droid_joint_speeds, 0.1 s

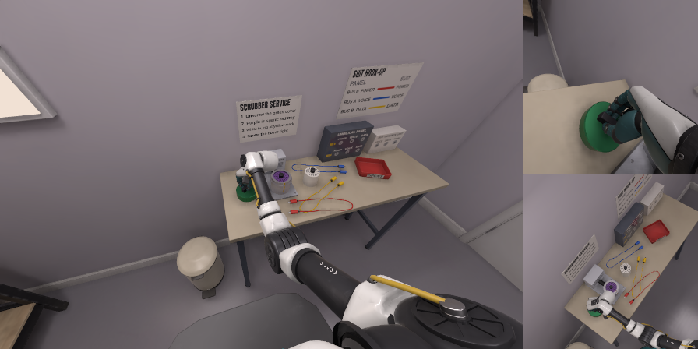R joints 40 -8 68 15 -77 -36, 620 -98 51, -1 0 -100, 77 64 -1, 10, tips 14 33 124, 20 58 125, 4 58 125, -13 57 122, -28 55 110. Torso joints 402. Base. Camera 77 -24 659, 69 -19 -69, -27 -96 0

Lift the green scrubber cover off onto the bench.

[0.00, 0.00, 0.00, 0.00, 0.00, 0.00, 0.87, -0.009, -0.024, 0.000, 0.001, 0.030, 0.000, -0.001, 0.030, 0.000, -0.001, 0.030, -0.001, -0.002, 0.014, 0.000, 0.000, 0.000, 0.000, 0.00]
